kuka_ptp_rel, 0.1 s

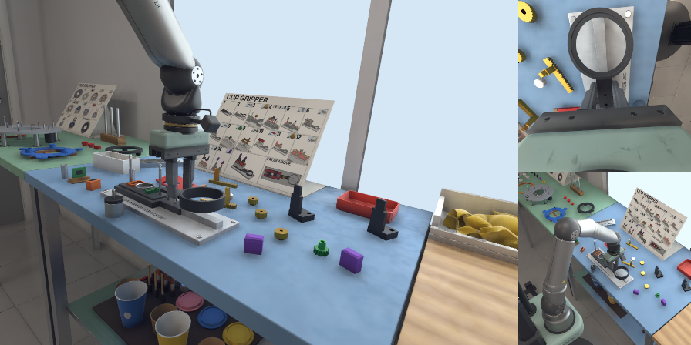R joints -9 19 1 119 0 42 99, 463 73 58, 0 1 -100, -100 -2 0, 27. Torso joints 475. Base. Camera 116 -368 246, 79 56 -25, 59 -80 8

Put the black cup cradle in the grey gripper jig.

PTP_REL {A1 -0.01, A2 0.05, A3 -0.01, A4 0.10, A5 0.00, A6 -0.17, A7 0.00}
GRIP(0.0)
